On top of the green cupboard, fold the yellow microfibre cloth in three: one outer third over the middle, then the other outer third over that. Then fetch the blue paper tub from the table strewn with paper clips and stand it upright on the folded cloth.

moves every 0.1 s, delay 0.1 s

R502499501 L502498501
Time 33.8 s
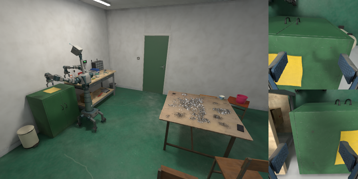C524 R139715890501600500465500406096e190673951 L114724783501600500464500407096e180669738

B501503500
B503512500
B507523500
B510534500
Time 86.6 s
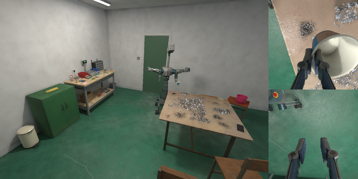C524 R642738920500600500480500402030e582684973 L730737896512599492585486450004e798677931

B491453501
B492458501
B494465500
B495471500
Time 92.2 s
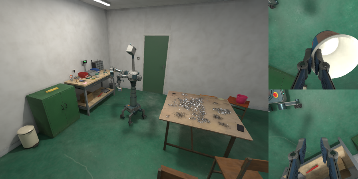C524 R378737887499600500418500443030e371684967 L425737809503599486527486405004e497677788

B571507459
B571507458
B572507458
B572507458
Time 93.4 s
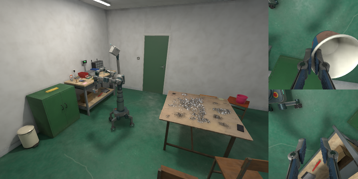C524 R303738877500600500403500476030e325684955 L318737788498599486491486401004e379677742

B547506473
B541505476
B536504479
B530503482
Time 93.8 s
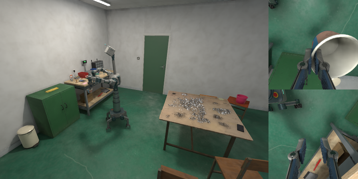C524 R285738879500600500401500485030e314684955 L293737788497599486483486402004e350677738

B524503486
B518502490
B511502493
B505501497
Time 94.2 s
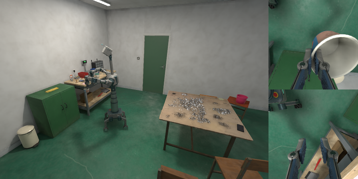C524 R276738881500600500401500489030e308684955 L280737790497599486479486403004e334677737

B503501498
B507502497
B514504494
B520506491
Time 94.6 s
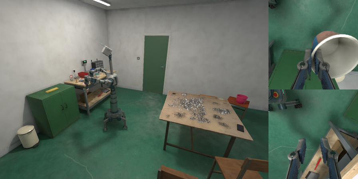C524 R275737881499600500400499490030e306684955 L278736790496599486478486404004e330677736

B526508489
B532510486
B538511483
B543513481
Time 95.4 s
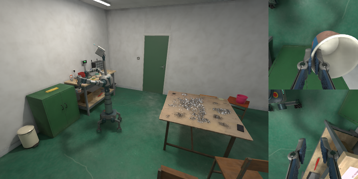C524 R248737879499600500400499500030e287684949 L242737788495599487468486406004e289677729

B564518472
B566518471
B567519470
B569519469
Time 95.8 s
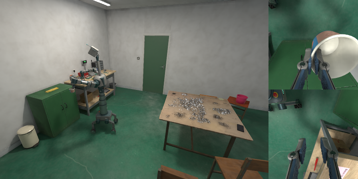C524 R224738879500600500400500508030e269684945 L211737789494599487461486409004e254677727

B569520469
B569520470
B569519470
B568519470
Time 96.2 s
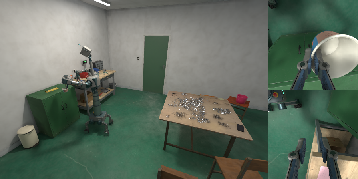C524 R199738881500600500402500518030e250684943 L177737793493599488452486413004e214677727

B566519471
B564518472
B562517473
B557516474
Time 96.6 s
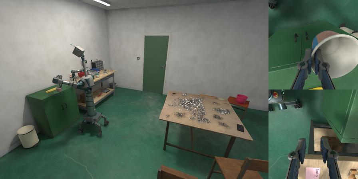C524 R175737885500600500404500526030e232684943 L145737799492599489445486418004e176677731

B553515476
B549514478
B545513480
B540512483
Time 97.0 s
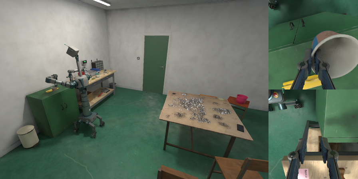C524 R156737891500600500406500534030e217684944 L120737807491599489439486422004e145677736

B534510485
B528508487
B522507490
B516505493
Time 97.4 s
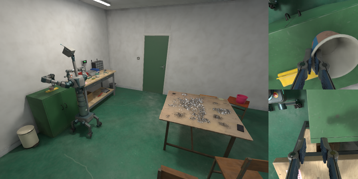C524 R143738895500600500407500538030e207684945 L103737814491599490435486425004e126677741

B509503496
hold
hold
hold
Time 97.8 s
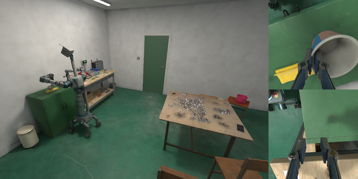C524 R140738897500600500408500539030e204684946 L098737816490599490434486426003e120677743

hold
hold
hold
hold
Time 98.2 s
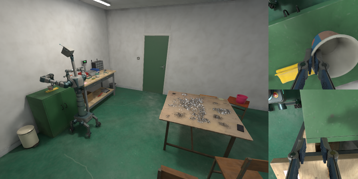C524 R140738897500600500408500539030e204684946 L099737816490599490434486426003e120677743

L500499501
L495500510
L489501521
L482502532
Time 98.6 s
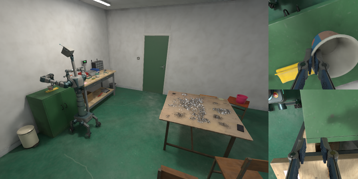C524 R140737896500600500408500539030e204684946 L098737818490599490434486426003e119677745

L478503541
L477504545
L477505544e499510553
L479505539e502511548
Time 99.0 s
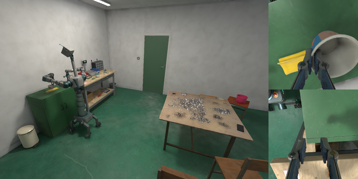C524 R140738897500600500408500539030e204684946 L089739834491599489434486426003e117680764

L482506533e503513545
L487506523
L492506514
L496503505500500500500
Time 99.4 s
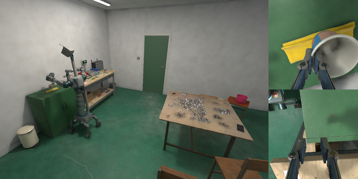C524 R140738897500600500408500539030e204684946 L081742850491599489434486426003e118685782

L499500500
hold
hold
hold
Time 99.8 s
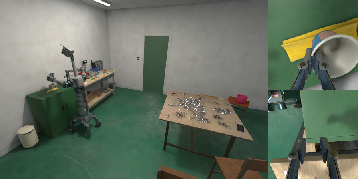C524 R140738897500600500408500539030e204684946 L079743852491599489434486426003e119686785

hold
L498503501
L495510504
L496519505501501501500
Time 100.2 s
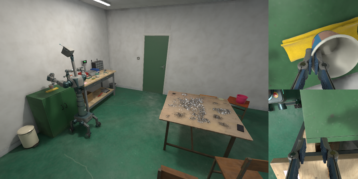C524 R140737897500600500408500539030e204684946 L079744853491599489434486426003e119687786

L497523503501501501500
L499519500
L501510499
L501503499
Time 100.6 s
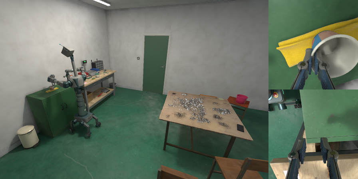C524 R140738897500600500408500539030e204684946 L077753854491599490433486427003e118692788

L501500498
hold
hold
L501499499500500500526
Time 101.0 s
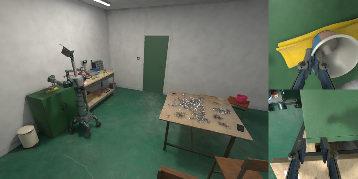C524 R140738897500600500408500539030e204684946 L077754854490599490433486427003e118693788

hold
hold
hold
L501497498
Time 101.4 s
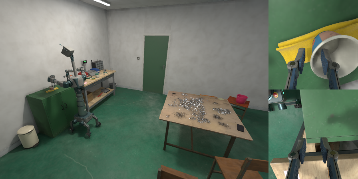C524 R140738897500600500408500539030e204684946 L077754854490599490433486427032e118693788

L502491499
L503482500
L505469501e506484505
L508460499500500500540
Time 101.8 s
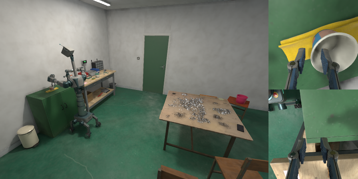C524 R140738897500600500408500539030e204684946 L078749855490599490433486427032e119691788

L513457495500500500540
L519462488500500499540
L526471480500500499540
L530480474500500500535e499482467
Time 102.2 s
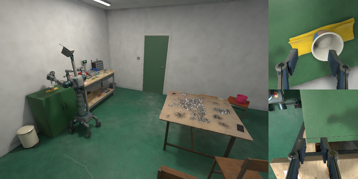C524 R140738897500600500408500539030e204684946 L083734853490599490433486427060e120681784

L533487471e500484464
L533492470e500489466
L530495472e500494470
L527497475e500497476
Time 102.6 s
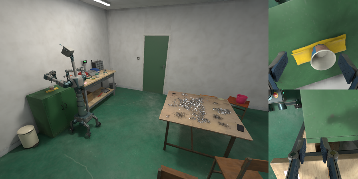C524 R140737897500600500408500539030e204684946 L098728840489599490433485427095e120674768

L521498481e500499483
L514499487e501498489
L507499493
L503499497
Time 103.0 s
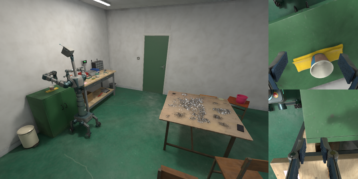C524 R140737897500600500408500539030e204684946 L105728833490599490433486427095e120671759

hold
hold
hold
hold
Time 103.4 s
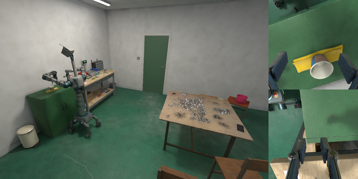C524 R140738897500600500408500539030e204684946 L106728833490599490433486427095e120671759

hold
hold
hold
hold
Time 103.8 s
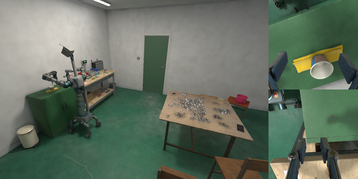C524 R140738897500600500408500539030e204684946 L106728833490599490433486427095e120671759

done
